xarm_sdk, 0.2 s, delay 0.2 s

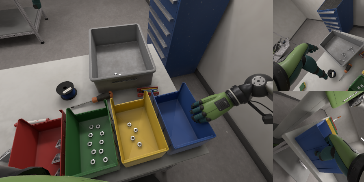R 398 -159 73, 9 35 -93, -71 68 19, 0, tips 17 39 123, 22 53 126, 6 50 123, -12 47 120, -26 46 107. L 455 320 444, 0 0 -100, -99 -15 0, 96, tips 15 12 123, 21 -106 124, 4 -106 125, -13 -107 122, -28 -104 102. Camera 120 17 590, 55 13 -82, 23 -97 0
right.set_servo_cartesian([398.3, -158.8, 73.0, 168.4, 18.1, -137.7])
right.set_gripper_position(0)
right.move_thumb(16.9, 38.9, 123.4)
right.move_index(21.5, 52.5, 125.5)
right.move_middle(6.3, 49.7, 122.9)
right.move_ring(-11.7, 47.3, 119.6)
right.move_little(-25.7, 46.1, 107.4)
left.set_servo_cartesian([454.7, 320.3, 444.1, -180.0, 0.0, -81.1])
left.set_gripper_position(850)
left.move_thumb(15.0, 11.9, 123.1)
left.move_index(21.1, -105.6, 124.2)
left.move_middle(4.0, -106.2, 125.3)
left.move_ring(-12.6, -106.9, 121.5)
left.move_little(-28.2, -104.3, 102.2)

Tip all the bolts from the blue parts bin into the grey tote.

right.set_servo_cartesian([398.2, -158.7, 72.2, 168.1, 18.0, -137.8])
right.set_gripper_position(19)
right.move_thumb(17.2, 36.0, 123.8)
right.move_index(21.6, 55.1, 125.8)
right.move_middle(7.1, 52.0, 123.1)
right.move_ring(-11.7, 51.0, 119.6)
right.move_little(-25.7, 48.8, 107.4)
